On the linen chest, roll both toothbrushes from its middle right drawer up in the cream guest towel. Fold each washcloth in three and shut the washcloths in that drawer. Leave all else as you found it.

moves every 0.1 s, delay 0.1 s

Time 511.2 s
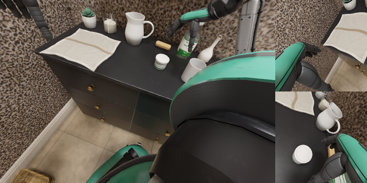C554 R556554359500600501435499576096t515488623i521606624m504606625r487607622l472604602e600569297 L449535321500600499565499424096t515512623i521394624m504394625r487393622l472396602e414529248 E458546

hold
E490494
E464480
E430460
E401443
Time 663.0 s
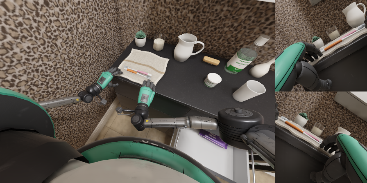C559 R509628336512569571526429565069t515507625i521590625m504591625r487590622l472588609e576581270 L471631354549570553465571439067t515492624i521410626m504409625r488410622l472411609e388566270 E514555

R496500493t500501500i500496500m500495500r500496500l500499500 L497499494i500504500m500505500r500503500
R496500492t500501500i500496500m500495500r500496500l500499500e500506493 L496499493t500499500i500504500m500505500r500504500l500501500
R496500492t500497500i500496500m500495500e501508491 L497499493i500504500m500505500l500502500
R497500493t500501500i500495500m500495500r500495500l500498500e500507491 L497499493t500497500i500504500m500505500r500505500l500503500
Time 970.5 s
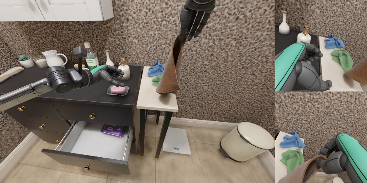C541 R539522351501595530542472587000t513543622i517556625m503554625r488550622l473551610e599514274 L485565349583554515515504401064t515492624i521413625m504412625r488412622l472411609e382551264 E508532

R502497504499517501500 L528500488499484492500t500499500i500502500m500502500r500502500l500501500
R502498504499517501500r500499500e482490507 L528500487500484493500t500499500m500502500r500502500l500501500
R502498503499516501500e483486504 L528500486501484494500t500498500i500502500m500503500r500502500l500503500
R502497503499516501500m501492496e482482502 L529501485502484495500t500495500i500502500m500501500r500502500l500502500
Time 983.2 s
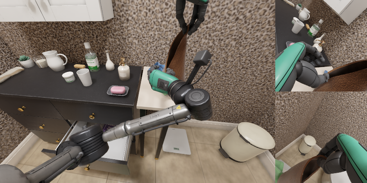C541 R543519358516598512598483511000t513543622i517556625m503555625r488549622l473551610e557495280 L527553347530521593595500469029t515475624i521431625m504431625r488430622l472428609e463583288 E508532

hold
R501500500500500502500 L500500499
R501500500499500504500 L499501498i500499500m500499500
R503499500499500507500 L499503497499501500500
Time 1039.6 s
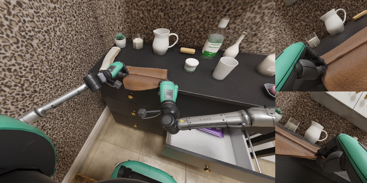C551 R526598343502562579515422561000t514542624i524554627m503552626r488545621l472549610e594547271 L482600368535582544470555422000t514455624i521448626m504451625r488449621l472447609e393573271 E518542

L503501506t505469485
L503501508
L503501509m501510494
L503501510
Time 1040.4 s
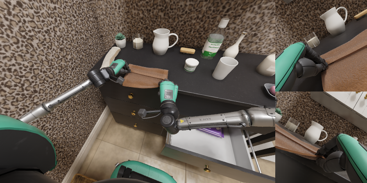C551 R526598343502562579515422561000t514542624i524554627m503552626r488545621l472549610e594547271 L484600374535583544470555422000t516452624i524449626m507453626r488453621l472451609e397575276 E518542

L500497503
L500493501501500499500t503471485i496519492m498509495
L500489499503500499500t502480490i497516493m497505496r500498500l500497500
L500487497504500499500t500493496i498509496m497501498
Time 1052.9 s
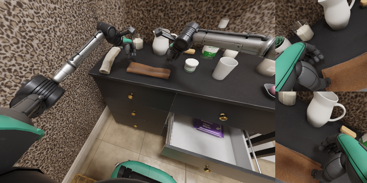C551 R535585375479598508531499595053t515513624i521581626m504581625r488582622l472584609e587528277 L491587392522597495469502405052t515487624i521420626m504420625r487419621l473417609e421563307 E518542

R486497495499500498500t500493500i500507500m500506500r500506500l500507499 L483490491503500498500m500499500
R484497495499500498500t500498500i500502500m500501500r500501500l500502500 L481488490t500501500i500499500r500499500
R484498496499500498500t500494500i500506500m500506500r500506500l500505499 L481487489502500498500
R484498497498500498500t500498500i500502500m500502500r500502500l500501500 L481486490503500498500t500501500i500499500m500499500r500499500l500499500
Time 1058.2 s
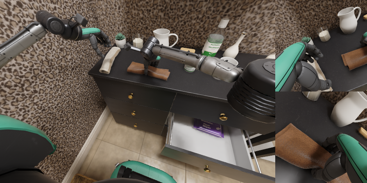C551 R510598376491600503531500595048t515515625i521578626m504578625r488578622l472580609e562541284 L461565374532594510471521407062t515492625i521415626m504415625r487414621l472412609e386545282 E518542

Rt501515497i500493498m500496499r500495500l500495500
Rt501513498i500492499m500494500r500495499l500496500
R500500500t500510499i500493500m500495500r500495499l500496500
Rt500507499i500495500m500495500r500495500l500495500
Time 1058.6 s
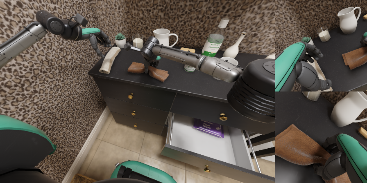C551 R510598376491600503531500595029t516529623i521571624m504574625r488573622l472575609e562541284 L461565374532594510471521407062t515492625i521415626m504415625r487414621l472412609e386545282 E518542

Rt500506499i500494499m500495499r500495500l500495500
Rt500506499i500494499m500495499r500495500l500495500
Rm500496499r500496500l500496500
Rt500505499i500496500m500496500r500496500l500496500
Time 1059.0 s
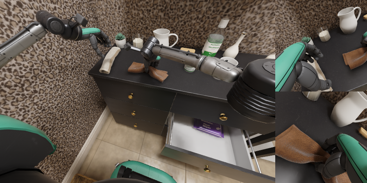C551 R510598376491600503531500595017t516535622i521566624m504568624r488567622l472569609e561541284 L461565374532594510471521407062t515492625i521415626m504415625r487414621l472412609e386545282 E518542

Ri500496499m500496500r500497500l500497500
Rt500505499i500495499r500497500l500497500
Rt500505499i500495499m500497500r500497500
Rt501506499l500498500
Ri500495499m500497499r500497500l500498500
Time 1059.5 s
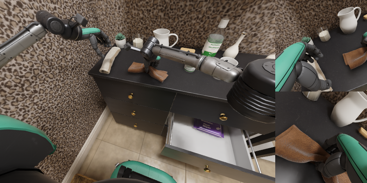C551 R510598376491600503531500595013t516536622i521564624m504564624r488563622l472564609e561541284 L461565374532594510471521407062t515492625i521415626m504415625r487414621l472412609e386545282 E518542

Rt501507498i500494499m500497499l500498500
Rl500498500
Rm500497500r500498500
R500498499
R500495499l500499500
R501491498t500506499r500498499
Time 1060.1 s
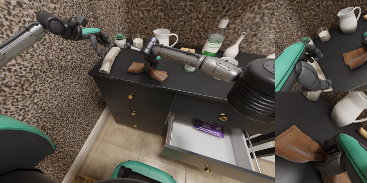C551 R510597375492600503531500595011t516536622i521563625m504563625r488560622l472561609e562541284 L461565374532594510471521407062t515492625i521415626m504415625r487414621l472412609e386545282 E518542

R501486497t500505499l500499500
R501484497t500504499i500496499
R501484497t500503499r500499500l500499500
R501484496t500501500i500497500
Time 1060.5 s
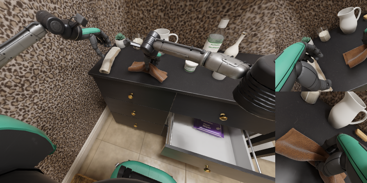C551 R511592374492600503531500595011t516536623i521563625m504562625r487559621l472560609e564539284 L461565374532594510471521407062t515492625i521415626m504415625r487414621l472412609e386545282 E518542

R500483496t500501500
R501483497t499500500i500498500m500499500r500499500
R501484497t499500500m500499500l500499500
R501486497t499500500r500499500
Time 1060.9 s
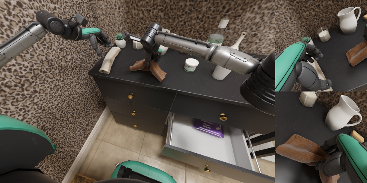C551 R511585373492600503531500595013t516534624i521563626m504562625r487558622l472560609e566536284 L461565374532594510471521407062t515492625i521415626m504415625r487414621l472412609e386545282 E518542

R501490498t499499500
R501494499
R500498499i500499500
hold
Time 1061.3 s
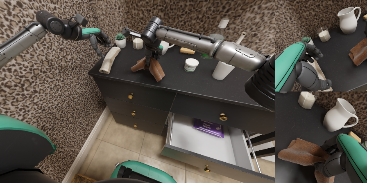C551 R511582372492600503531500595015t515532624i521562625m504562625r487557622l472559609e567534284 L461565374532594510471521407062t515492625i521415626m504415625r487414621l472412609e386545282 E518542

hold
hold
Rt500500501
hold
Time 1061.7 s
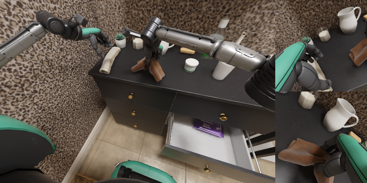C551 R511582372492600503531500595015t515532624i521562626m504562625r487557622l472559609e567534284 L461565374532594510471521407062t515492625i521415626m504415625r487414621l472412609e386545282 E518542

R500501501r500499500
R500503502t500502499m500499500l500499500
R500505502r500498500e497499501
R500507503
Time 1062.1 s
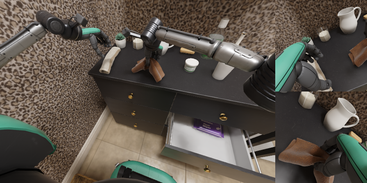C551 R511583373492600503531500595015t515532625i521562626m504561625r487556622l472558609e566534284 L461565374532594510471521407062t515492625i521415626m504415625r487414621l472412609e386545282 E518542

R500507504i500499500m500499500l500499500
R501509504
R501510504
R500510504
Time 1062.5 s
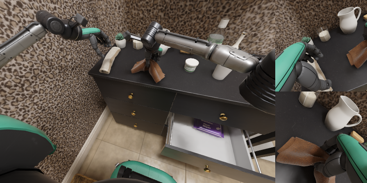C551 R511586374492600503531500595014t515532624i521562626m504561625r487555622l472557609e565535284 L461565374532594510471521407062t515492625i521415626m504415625r487414621l472412609e386545282 E518542

R500509504
R500510503
R500510503
R500510503
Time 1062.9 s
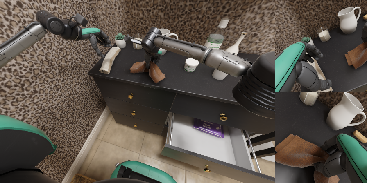C551 R511591376492600503531500595014t515532624i521562626m504561625r487555622l472557609e563537284 L461565374532594510471521407062t515492625i521415626m504415625r487414621l472412609e386545282 E518542

R500509504
R500510503
R500509503
R500507502
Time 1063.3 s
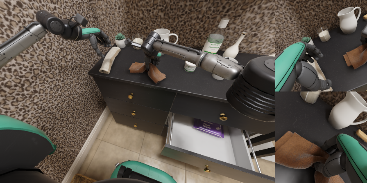C551 R511595378491600503531500595014t515532624i521562626m504561625r487555622l472557609e561540284 L461565374532594510471521407062t515492625i521415626m504415625r487414621l472412609e386545282 E518542

R500505502
R499504500t500501500r500501500
Rt500499500i500502499m500502500r500505500l500505500
R500502498t500498500m500503500r500508500l500507500
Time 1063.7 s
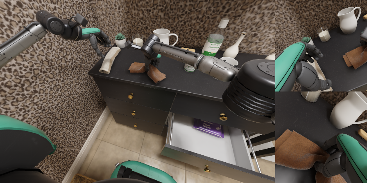C551 R511597378491600503531500595015t515532624i521562626m504561625r487556622l472557609e559541284 L461565374532594511471521407062t515492625i521415626m504415625r487414621l472412609e386545282 E518542

R500501498t500491500i500509500m500510500r500515500l500515500
R500501498t500496500i500503500m500505500r500507500l500508500
R499500498t500491500i500507500m500510500r500509500l500509500
R499500498t500497500i500502500m500505501r500502500l500503500
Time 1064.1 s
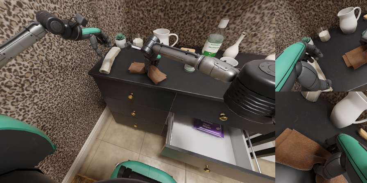C551 R511597378491600503531500595027t515526624i521568625m504567625r487568622l472570609e560541284 L461565374532594510471521407062t515492625i521415626m504415625r487414621l472412609e386545282 E518542

R499500498t500493500i500507500m500511500r500508500l500507500
R500500498t500497500i500503500m500507501r500503500l500503500
R500500498t500493500i500508500m501512500r500508500l500508500
R500500498t500497500i500503500m501506500r500503500l500503500
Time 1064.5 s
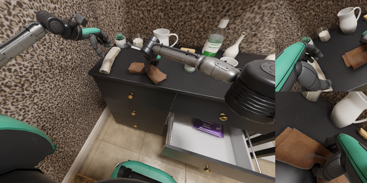C551 R511597377491600503531500595041t515520624i521574625m504577625r487574622l472576609e561541284 L461565374532594510471521407062t515492625i521415626m504415625r487414621l472412609e386545282 E518542

R499500498t500492500i500508500m500505500r500508500l500508500
R499499498t500496500i500503500m499499500r500503500l500503500
R500499498t500492500i500508500m499504500r500508500l500508500
R500498498t500489500i500511500m500509500r500511500l500510498
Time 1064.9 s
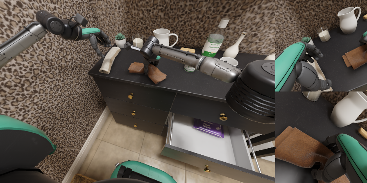C551 R510597376492600503531500595053t515513624i521580625m504583625r487581622l472584610e561541284 L461565374532594510471521407062t515492625i521415626m504415625r487414621l472412609e386545282 E518542

R500496498t500484500i500515500m500514500r500515500l500513496
R499491499t500484500i500514501m500516500r500513499l501509496
R500486500t500485499i500514499m500515500r500512500l500511494e501490501
R500482500l500507496
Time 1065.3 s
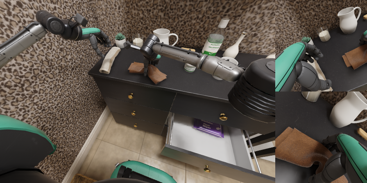C551 R510595375491600503531500595090t515495624i521599626m504599625r487598622l473597606e562541284 L461565374532594510471521407062t515492625i521415626m504415625r487414621l472412609e386545282 E518542

R501481500t500495499i500505499r500506500l499506497
R503483499r500504500l499505497
R507484498500500502500l499504498
R510487496
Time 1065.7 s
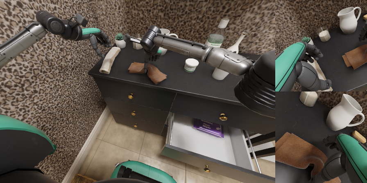C551 R511588375491600503531500595096t515487623i521605624m504606625r487606622l473602603e563537284 L461565374532594510471521407062t515492625i521415626m504415625r487414621l472412609e386545282 E518542

R510490496500500502500
R507493497
hold
hold
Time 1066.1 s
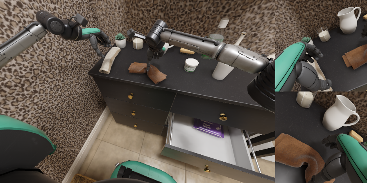C551 R514584374489599503531500595096t515488623i521606624m504606625r487607622l472604602e569535283 L461565374532594510471521407062t515492625i521415626m504415625r487414621l472412609e386545282 E518542

R500500500
hold
R501499499501500500500t500502501i500498501m500498500r500498500l500499501
R501499498502499500500 L502501500
R502499496503499500500t500505501i500494501m500496500r500496500l500498501 L505503500t500499500r501501500l500501500
